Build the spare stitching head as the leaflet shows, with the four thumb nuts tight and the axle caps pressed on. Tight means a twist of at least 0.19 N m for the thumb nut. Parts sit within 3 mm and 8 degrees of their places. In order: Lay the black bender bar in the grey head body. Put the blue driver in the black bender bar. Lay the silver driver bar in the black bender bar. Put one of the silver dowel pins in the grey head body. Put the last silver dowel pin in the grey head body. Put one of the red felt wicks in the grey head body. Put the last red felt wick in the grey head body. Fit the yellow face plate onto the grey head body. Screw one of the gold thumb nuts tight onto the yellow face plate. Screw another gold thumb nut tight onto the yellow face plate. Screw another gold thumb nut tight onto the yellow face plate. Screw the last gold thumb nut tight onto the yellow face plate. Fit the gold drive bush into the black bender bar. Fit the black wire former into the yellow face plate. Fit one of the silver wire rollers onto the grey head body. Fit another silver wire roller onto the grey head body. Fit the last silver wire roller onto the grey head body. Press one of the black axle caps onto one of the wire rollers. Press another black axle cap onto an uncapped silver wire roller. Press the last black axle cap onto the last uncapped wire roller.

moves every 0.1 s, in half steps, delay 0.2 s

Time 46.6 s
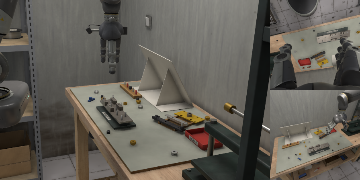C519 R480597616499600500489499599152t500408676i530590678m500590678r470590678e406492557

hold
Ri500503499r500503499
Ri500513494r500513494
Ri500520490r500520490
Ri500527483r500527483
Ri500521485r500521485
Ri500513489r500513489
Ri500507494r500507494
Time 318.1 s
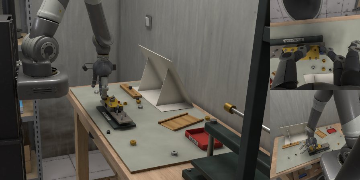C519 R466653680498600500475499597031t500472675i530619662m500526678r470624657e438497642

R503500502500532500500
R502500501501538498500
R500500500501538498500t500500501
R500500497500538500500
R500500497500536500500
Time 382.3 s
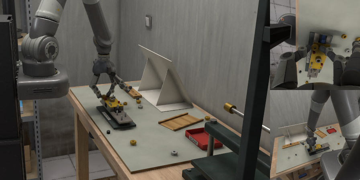C519 R468652678500600502581499558027t500474675i530623658m500524678r470622659e433497646

R500500500500490500500i500501499
hold
R498500499500500500500
hold
Rt500504500m500496500
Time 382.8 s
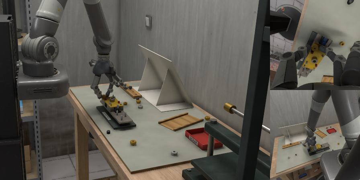C519 R468653678500600502571499570027t500474675i530623659m500525678r470625657e434497646

hold
Rm500496500
Rt500501500i500501499m500497499r500499501
Rt500504499i500498502m500491497r500496503
Rt500507497i500494505m500486495r500492507
R501500498500504500500i500491507m500487495r500493506
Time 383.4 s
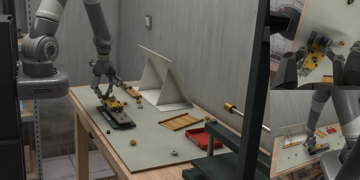C519 R468652678500600502571499570022t500477676i530622659m500522678r470623659e434497646

R501498498500514500500t500509497i500491507m500486495r500492506
R500498500500528500500i500494504r500492506
R500500500500544500500i500497502r500493505
R500500500500556500500r500492505
R500498500500566500500
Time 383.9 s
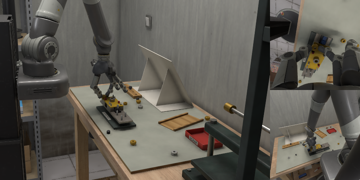C519 R468653678500600502582499558019t500478675i530608670m500521677r470612667e433497646

R500498500500570500500r500495503
R500500500500564500500r500495503
R500500500500554500500
R500498500500540500500
R500498500500524500500
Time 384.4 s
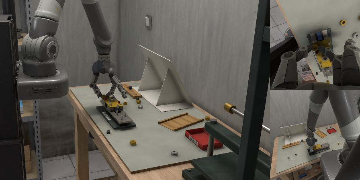C519 R467652677500600501600500500019t500478675i530606672m500520677r470603673e429497650

hold
R501500498500502500500
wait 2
Rt500505499i500501499m500492498r500499500
Rt500501500i500501500m500499500r500499500
Rt500499500m500501500r500501500
R500500500t500498500i500502499m500502500
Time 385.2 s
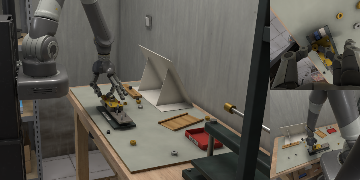C519 R466652677500600501599500484019t500477675i530604673m500520678r470601674e428497651

hold
Ri500499501
R500500500501496498500i500499500
R500500500501484498500
R498500499500472500500
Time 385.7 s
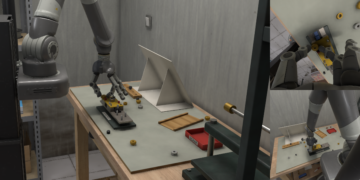C519 R466652677501600501599500484024t500475676i530606672m500522678r470602674e428497651

R498500499500458500500
R500500500500444500500
R500500500500432500500
R500500500500430500500
R500500500500436500500t500499500i500512493m500501500r500508495
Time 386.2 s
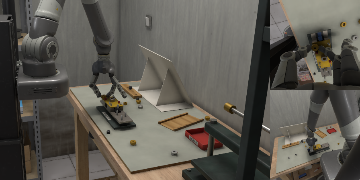C519 R467652677501600502598499517024t500475676i530599675m500523678r470602674e430497649

R500498500500448500500i500511493r500509494
R500498500500462500500
R501500498500476500500t500499500i500511492m500501500r500508494
R501500498500488500500i500517487r500510492
R500500500r500511491
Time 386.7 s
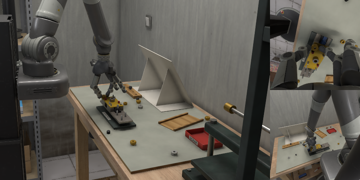C519 R468652678500600502573499569026t500474676i530606671m500523678r470610668e434497645

Ri500510492r500509493
Ri500505496r500506495
Rt500501500i500504496m500499500
Rt500503499i500502498m500495499r500499500
Rt500501500i500503497m500499500r500501499
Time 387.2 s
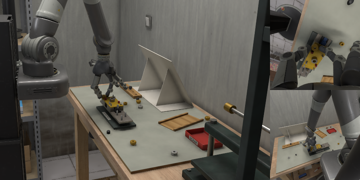C519 R468652678500600502571499571027t500474676i530622659m500524678r470624658e434497645

Rt500501500i500503497m500498500r500501499
Rt500504499i500501499m500493498r500498502
Rt500508498i500497503m500487496r500493506
Rt500509497i500493505m500487495r500493506
Rt500509497i500492506m500487495r500492506
R498500499500504500500i500492506r500492506
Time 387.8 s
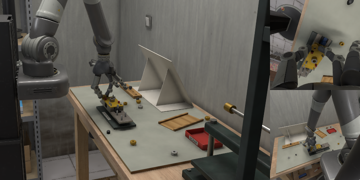C519 R468652678500600502571499571019t500477675i530619662m500520677r470620661e434497645

R498500499500516500500i500492505r500492506
R498500499500530500500i500493504r500492505
R498500499500544500500i500495503r500492505
R498500499500556500500i500493504r500492505
R500500500499566502500r500492505
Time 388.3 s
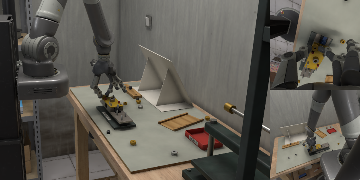C519 R468652678500600502582499558018t500478675i530606671m500520677r470608670e433497646

R500500500499570502500
R500500500500566500500
R500500500501554498500i500498501e482502514
R498500499500540500500e486502512
R498500499500526500500e492500507
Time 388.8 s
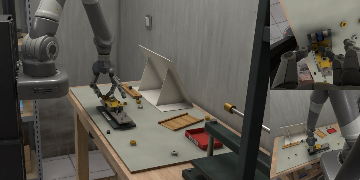C519 R467652677500600501600500504019t500478675i530600674m500520677r470599675e430497649

hold
R500502497500502500500
hold
hold
R500500500
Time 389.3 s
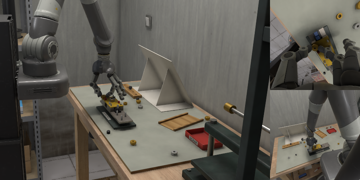C519 R466652677501600502599500483019t500478675i530599675m500520677r470599675e428497651

hold
hold
hold
R500500500
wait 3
Rt500506498i500499500m500489496
Rt500502500m500496499
Rt500499500i500501500m500501500
Rt500498500i500501500m500502500
Rt500498500m500502500
hold
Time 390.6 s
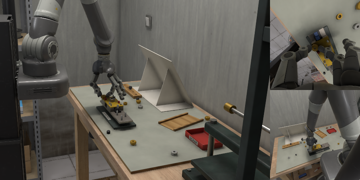C519 R466652677501600502599500483021t500477675i530599675m500522678r470599675e428497651

hold
R501500498500492500500
R500502497500482500500
R500500497500470500500
R500500500500460500500
R500500500500452500500
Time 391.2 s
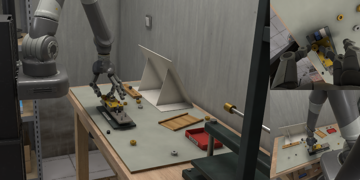C519 R466653677500600502600500493024t500475675i530599675m500523678r470599675e429497650

R500500500500444500500t500499500i500512492m500501500r500512492
R500500500500448500500t500498500i500518488r500518488
R500500500500454500500i500515490m500501500r500515490
R500500500500466500500i500512492m500501500r500512492
R501500498500476500500i500509493r500509493
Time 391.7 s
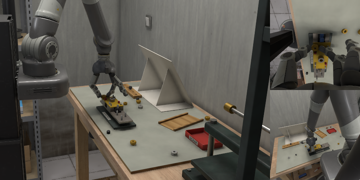C519 R467653678500600502592499540026t500474675i530612667m500524678r470612667e432497648

R498500499500488500500i500506495r500506495
Ri500503497r500503497
R500500500500500500500i500503497r500505496
Ri500505496
Rt500502500m500497500
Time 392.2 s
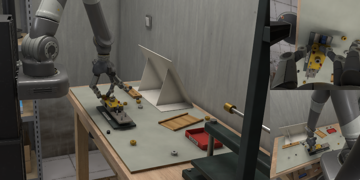C519 R467653678500600502584499554027t500474675i530620661m500524678r470620661e433497647

Rt500504500m500496500
Rm500496500
Rt500504500m500496500
Rt500501500m500497499
R500500500500504500500t500507497i500499500m500486495r500496503
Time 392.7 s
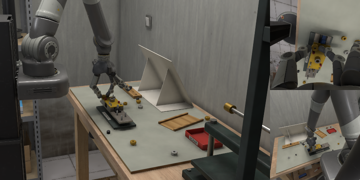C519 R468653678500600502584499554021t500476675i530623659m500521678r470625657e433497647

R500500500500508500500t500514495i500496504m500476490r500493506
R500500500500508500500t500517493i500493506m500473488r500493506
R498500499500508500500i500493506r500492506
R498500499500510500500t500518493i500492506m500473488r500492506
R500500500500510500500r500492506
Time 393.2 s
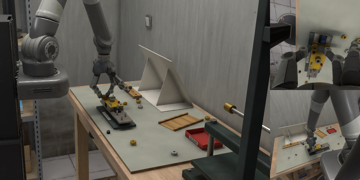C519 R468653678500600502587499550018t500478675i530617664m500519677r470618663e433497647

R500500500500508500500i500497502r500492505
R500500500500510500500i500498501r500492505
R500500500500508500500r500492505
Rr500492504
R498500499500504500500
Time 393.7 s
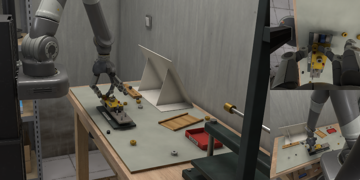C519 R467653678500600501591500542018t500478675i530606672m500519677r470606671e432497648

hold
R500500500500504500500r500496502
R500500500500506500500
hold
R500500500501504498500
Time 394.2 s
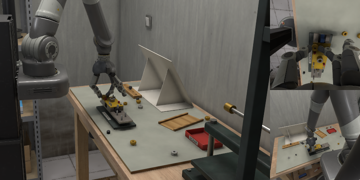C519 R467653678500600501592500539018t500478675i530603673m500519677r470596676e432497648

hold
R500500500500504500500
hold
R500500500500504500500
R500500500500506500500
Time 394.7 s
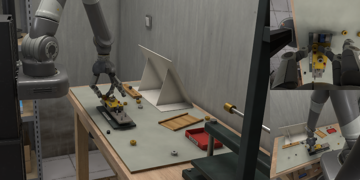C519 R467653677500600502593499537018t500478675i530603673m500519677r470595676e432497648

hold
R500500500500504500500
R500500500500504500500
R500500500500504500500
R500500500500504500500
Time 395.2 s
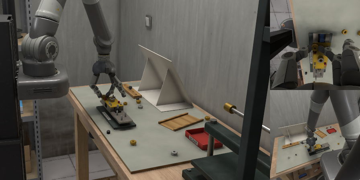C519 R467653677500600502594500534018t500478675i530603673m500519677r470595676e432497648

R500500500500504500500
R500500500500504500500
R500500500500506500500
hold
R500500500501504498500
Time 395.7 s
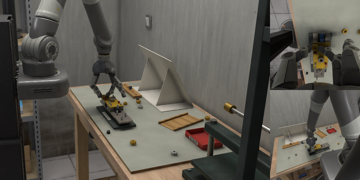C519 R467653677500600502595500531018t500478675i530603673m500519677r470595676e431497648

R500500500501504498500
R500500500500504500500
R500500500500504500500
R500500500500504500500
R500500500500504500500
